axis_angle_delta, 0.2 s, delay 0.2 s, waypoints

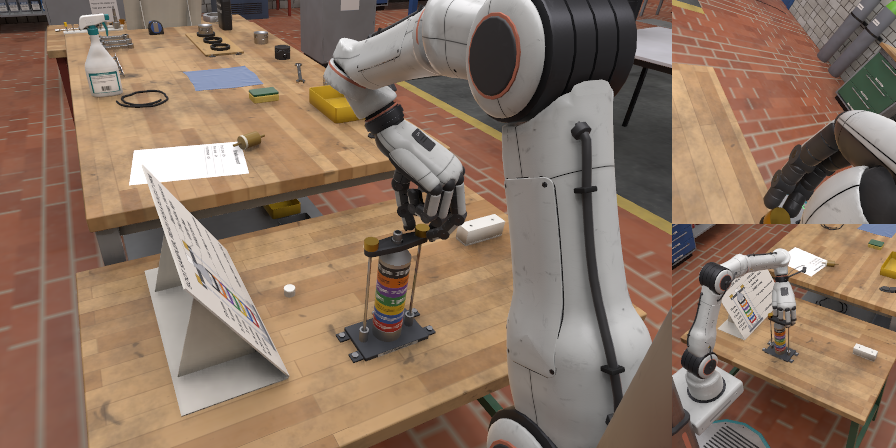R 531 -114 250, 0 0 -100, -72 -69 0, 22, tips 21 43 176, 34 84 178, 9 88 178, -14 57 93, -30 56 84. Base. Camera -100 295 725, 78 -30 -55, -34 -94 3

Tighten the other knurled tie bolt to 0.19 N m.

position: 0.1 -0.1 -0.1; rotation: 0.02 -0.03 -1.00 11.5; gripper: 0.1; thumb: 0.3 2.2 -0.6; index: -0.2 -1.0 -0.3; middle: -0.1 -1.1 -0.4; ring: 0.0 0.0 -0.4; little: 0.1 0.0 -0.4
base: 0.0 0.0 0.0
